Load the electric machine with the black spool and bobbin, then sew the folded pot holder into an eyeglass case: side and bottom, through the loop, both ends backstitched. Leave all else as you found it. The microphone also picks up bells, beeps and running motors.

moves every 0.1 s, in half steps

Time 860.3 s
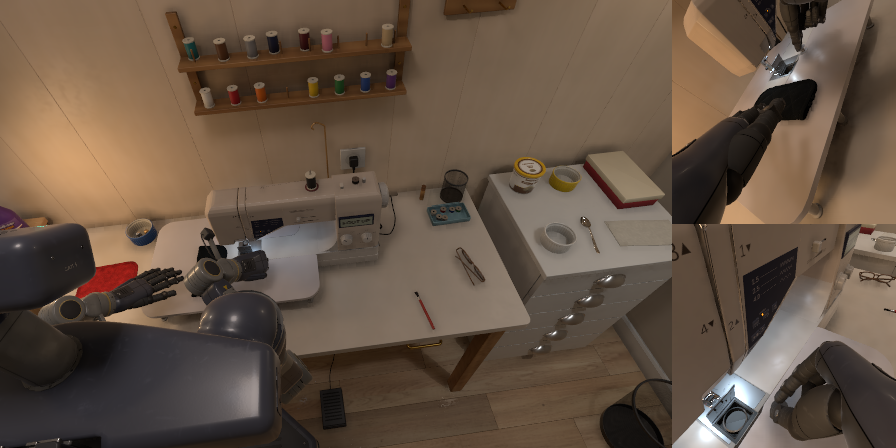C550 R431724403479584550594503534000t515540624i516556626m507544565r490542558l479541553e463721321 L368727370505599515440515422030t556396574i527356597m504347601r482355598l460377585e366719281

R525498491502484500500
R525500491502484500500
R527500491500484500500
R525498491500484500500
R523498491502486500500
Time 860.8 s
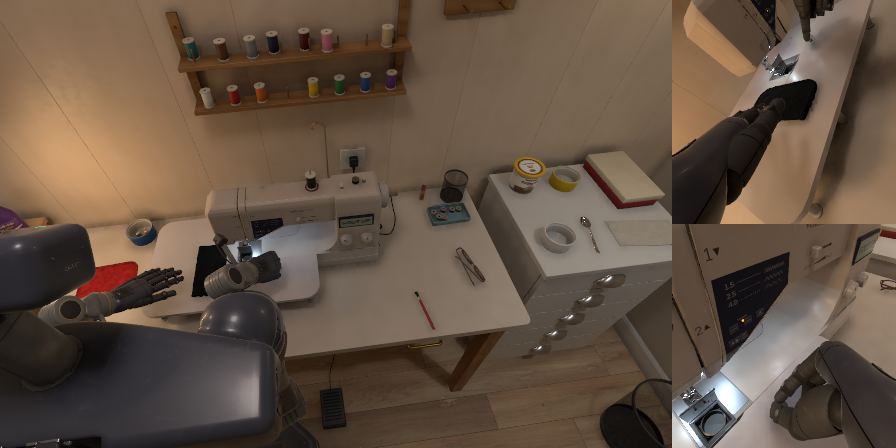C550 R438724401471584546587503548000t515540624i516556626m507544565r490542558l479541553e462722306 L368727370505599515440515422030t556396574i527356597m504347601r482355598l460377585e366719281

R519502492502490500500
R519504494
R517506496500496500500
R513508495
R507506495
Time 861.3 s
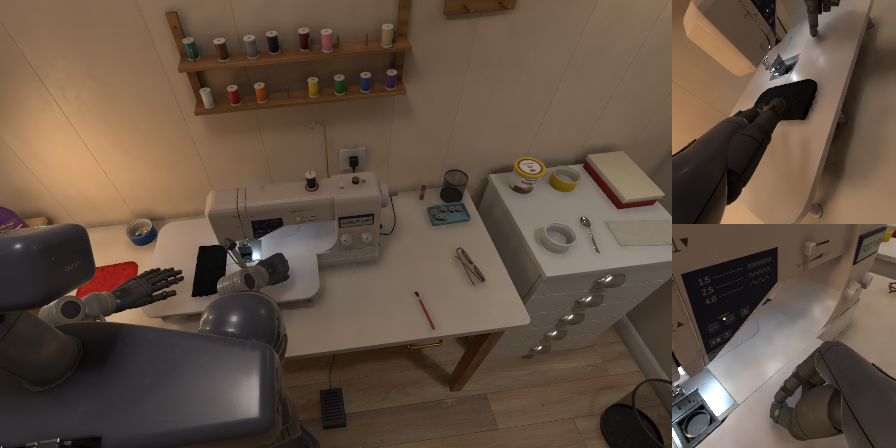C550 R442726400468584544584503554000t515540624i516556626m507544565r490542558l479541553e459721297 L368727370505599515440515422030t556396574i527356597m504347601r482355598l460377585e366719281

hold
R500498498
hold
hold
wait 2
R500500498500498500500
